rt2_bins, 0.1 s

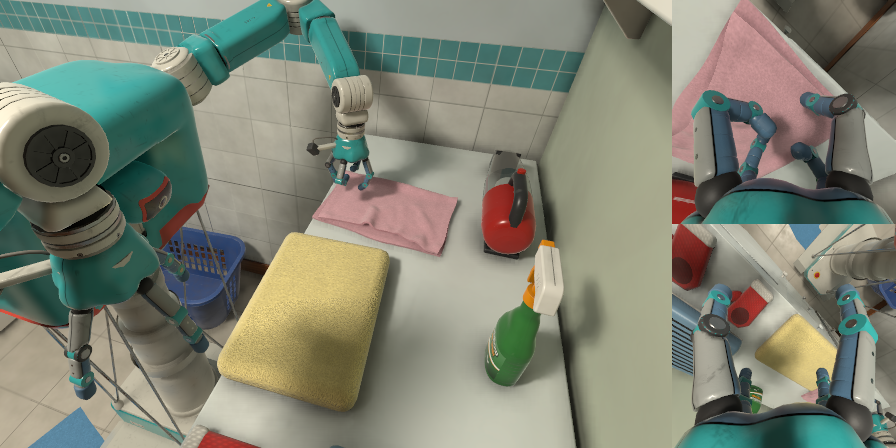R 341 -232 227, 0 0 -100, 0 100 0, 126, tips 0 -73 123, 72 0 123, 0 72 123, -72 0 123. L 410 329 54, 0 0 -100, -99 12 -1, 47, tips 0 32 123, 19 0 91, 0 -29 123, -20 0 91. Camera 609 -388 568, -23 72 -66, 95 31 0

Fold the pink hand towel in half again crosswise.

0 128 128 128 128 128 128 0 128 128 128 128 128 128 128 128 128 128 128 128 128 128 123 128 130 127 161 128 128 128 128 128 128 128 128 128 128 128 128
